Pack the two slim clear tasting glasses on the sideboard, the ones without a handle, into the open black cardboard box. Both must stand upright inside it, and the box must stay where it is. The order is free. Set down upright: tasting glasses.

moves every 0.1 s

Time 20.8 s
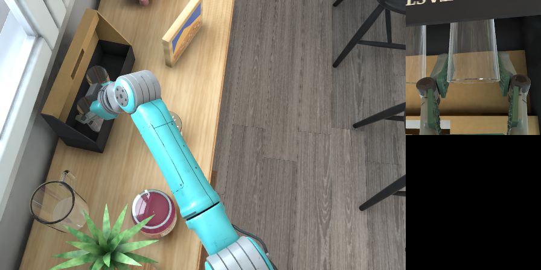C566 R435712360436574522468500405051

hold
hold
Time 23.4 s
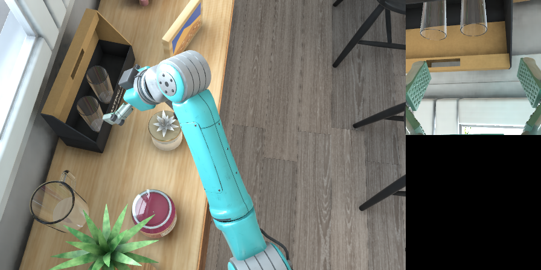C566 R459684352436574522468501405096

hold
hold
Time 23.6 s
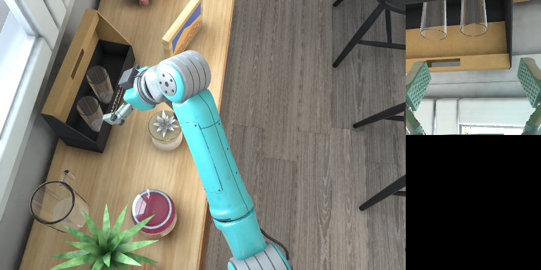C566 R459684352436574522468501405096

hold
hold
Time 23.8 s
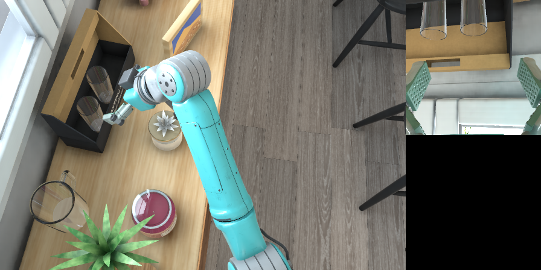C566 R459684352436574522468501405096

done
